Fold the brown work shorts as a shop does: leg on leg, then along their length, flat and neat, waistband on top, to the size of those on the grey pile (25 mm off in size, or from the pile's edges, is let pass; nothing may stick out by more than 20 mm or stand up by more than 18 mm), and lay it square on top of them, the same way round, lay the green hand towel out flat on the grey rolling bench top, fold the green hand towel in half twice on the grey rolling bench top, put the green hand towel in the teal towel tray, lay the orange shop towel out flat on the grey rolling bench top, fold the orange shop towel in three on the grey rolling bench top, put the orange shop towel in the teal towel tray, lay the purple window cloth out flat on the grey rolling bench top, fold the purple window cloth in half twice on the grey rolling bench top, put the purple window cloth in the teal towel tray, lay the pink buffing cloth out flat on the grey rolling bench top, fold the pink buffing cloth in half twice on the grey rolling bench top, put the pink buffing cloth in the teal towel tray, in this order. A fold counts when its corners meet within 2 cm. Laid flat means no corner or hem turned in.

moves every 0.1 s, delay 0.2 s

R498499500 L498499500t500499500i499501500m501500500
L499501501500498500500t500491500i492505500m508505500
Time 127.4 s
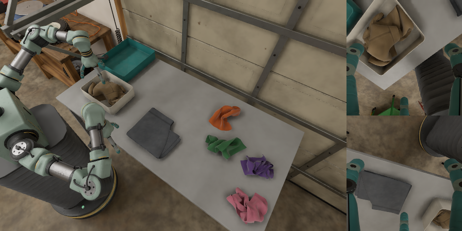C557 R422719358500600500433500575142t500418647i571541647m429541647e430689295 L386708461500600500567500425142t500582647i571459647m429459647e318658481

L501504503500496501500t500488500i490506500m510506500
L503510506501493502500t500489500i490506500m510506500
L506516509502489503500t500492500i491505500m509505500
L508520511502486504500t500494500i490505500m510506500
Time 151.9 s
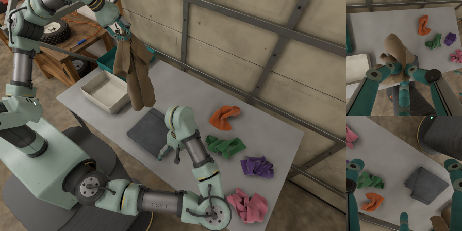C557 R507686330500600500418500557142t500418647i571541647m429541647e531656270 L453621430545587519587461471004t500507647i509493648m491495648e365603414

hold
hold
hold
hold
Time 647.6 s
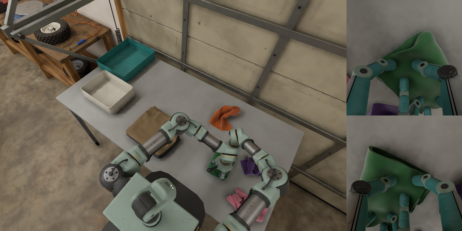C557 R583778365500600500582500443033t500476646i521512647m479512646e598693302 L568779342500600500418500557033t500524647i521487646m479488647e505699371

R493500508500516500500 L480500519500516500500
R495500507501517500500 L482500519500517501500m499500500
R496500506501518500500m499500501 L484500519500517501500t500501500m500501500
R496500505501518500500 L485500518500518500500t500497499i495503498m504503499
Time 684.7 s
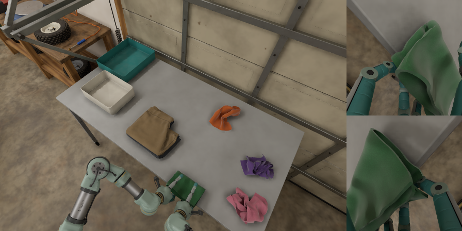C557 R523786300531578555463563432082t500385625i514508647m486508647e552711225 L501786315542578546552437558071t500600637i513492646m487492646e421706317

hold
hold
hold
hold
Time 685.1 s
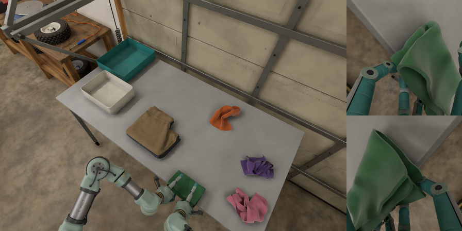C557 R523785299532578554462563432082t500385625i514508647m486508647e552710225 L501785315542578546552437558071t500600637i513492646m487492646e421706317

hold
R499498499 L499498499
R500496499
R500494500 L499497499
R500493500 L500497499501500501500
R500493501 L500496499
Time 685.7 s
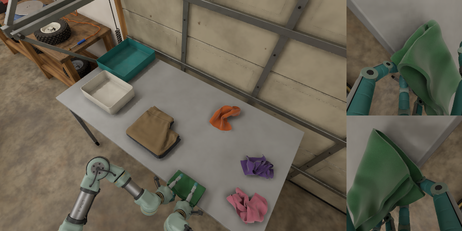C557 R523785299532578554462563432082t500385625i514508647m486508647e552710225 L501785315542578546552437558071t500600637i513492646m487492646e421706317

R500494500501500501500 L500496499
R500494500
L499497499
R499496499
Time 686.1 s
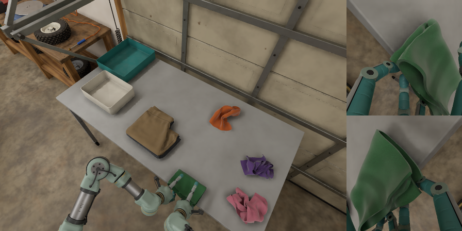C557 R523783300531578555461563433082t500385625i514508647m486508647e552709224 L501784315541578547552437558071t500600637i513492646m487492646e422705316

hold
hold
hold
hold
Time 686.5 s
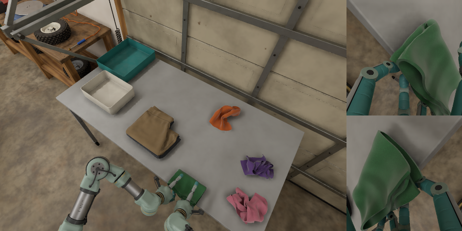C557 R523782300531578555461563433082t500385625i514508647m486508647e552709224 L501784315542578547552437558071t500600637i513492646m487492646e422705316

Rt500507507
Rt500508507
Rt500507507
Rt500506505
Rt500507505
Rt500507505
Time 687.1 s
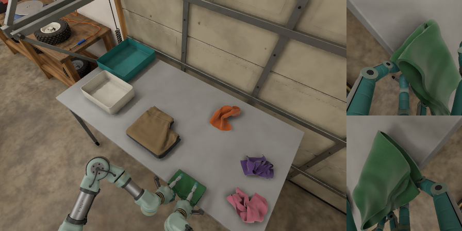C557 R523782300531578555461563433076t500393633i514508647m486508647e552709224 L501784315542578547552437558071t500600637i513492646m487492646e421705316

Rt500508506
Rt500508505
Rt500508505
Rt500508504
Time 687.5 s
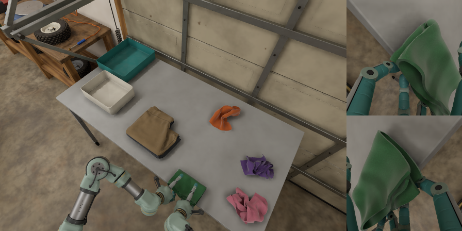C557 R523782300531578555461563433070t500403640i514508647m486508647e552709224 L501784315542578547552437558071t500600637i513492646m487492646e421705316

Rt500508504
Rt500509504
Rt500509504
Rt500509504
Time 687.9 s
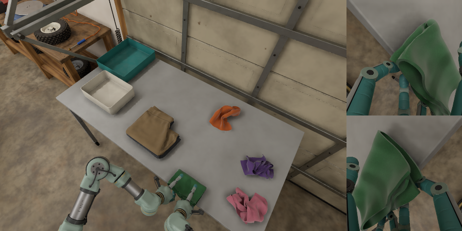C557 R523782300531578555461563433063t500414645i514508647m486508647e552709224 L501784315542578547552437558071t500600637i513492646m487492646e421705316

Rt500509503
Rt500509503
Rt500510503
Rt500510502
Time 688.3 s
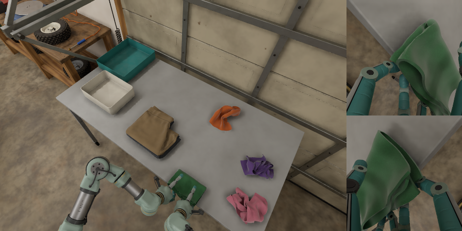C557 R523782300531578555461563433055t500425650i514508647m486508647e552709224 L501784315542578547552437558071t500600637i513492646m487492646e421705316

Rt500510502
Rt500510502
Rt500510501
Rt500510501
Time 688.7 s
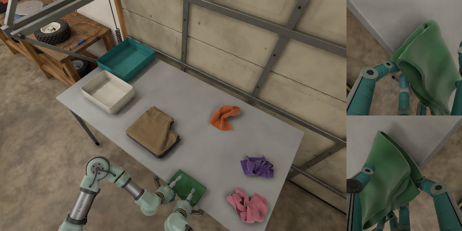C557 R523782300531578555461563433047t500437652i514508647m486508647e552709224 L501784315542578547552437558071t500600637i513492646m487492646e421705316

Rt500510501
Rt500510500
Rt500510500
Rt500510500
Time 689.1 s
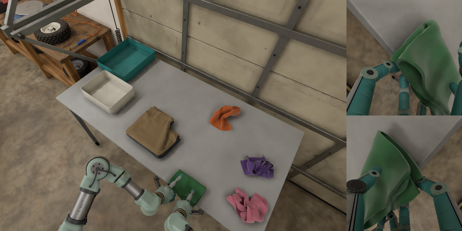C557 R523782300531578555461563433039t500450654i514508647m486508647e552709224 L501784315542578547552437558071t500600637i513492646m487492646e421705316

Rt500510499
Rt500510499
Rt500510499
Rt500509498
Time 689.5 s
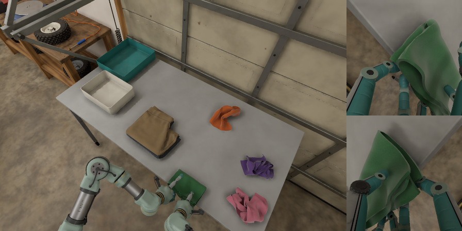C557 R523782300531578555461563433030t500462653i514508647m486508647e552709224 L501784315542578547552437558071t500600637i513492646m487492646e421705316

Rt500509498
Rt500509498
hold
Rt500507499
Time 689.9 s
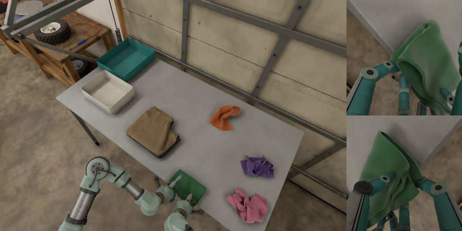C557 R523782300531578555461563433024t500471651i514508647m486508647e552709224 L501784315542578547552437558071t500600637i513492646m487492646e421705316

Rt500507499
hold
Rt500507498
Rt500508498
hold
Rt500507498
Rt500508498
